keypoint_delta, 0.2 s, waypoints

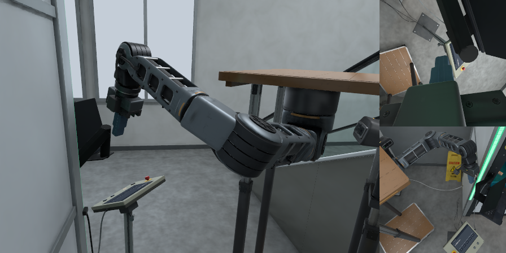R -203 213 679, -28 94 20, -77 -34 55, 0. Camera 1558, 1 27 96, 100 -4 0

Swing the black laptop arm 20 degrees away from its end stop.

R515490495531515478470487522
